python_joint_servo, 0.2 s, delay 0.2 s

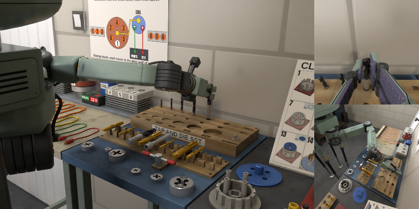R joints -58 100 88 119 149 63 -82, 876 -12 135, 93 1 -36, 1 -100 0, 13. Torso joints 618. Base. Camera -40 -521 416, 75 59 -30, 62 -78 1
arm.servo_j([-1.016, 1.737, 1.538, 2.084, 2.594, 1.093, -1.436])
arm.gripper.move(0.013)
torso.move(0.618)
base.move(0.000, 0.000, 0.000)

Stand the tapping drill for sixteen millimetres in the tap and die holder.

arm.servo_j([-1.014, 1.718, 1.554, 2.087, 2.621, 1.094, -1.443])
arm.gripper.move(0.000)
